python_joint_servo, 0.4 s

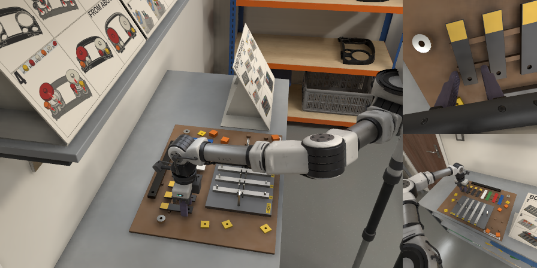R joints -60 100 107 79 76 75 -17, 796 223 28, 0 0 -100, 0 -100 0, 38. Torso joints 652. Base. Camera 573 1006 915, 17 -78 -60, -98 -20 -2
arm.servo_j([-1.040, 1.748, 1.873, 1.387, 1.333, 1.307, -0.289])
arm.gripper.move(0.038)
torso.move(0.652)
base.move(0.000, 0.000, 0.000)

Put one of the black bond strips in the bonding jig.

arm.servo_j([-1.040, 1.747, 1.874, 1.388, 1.334, 1.306, -0.289])
arm.gripper.move(0.015)
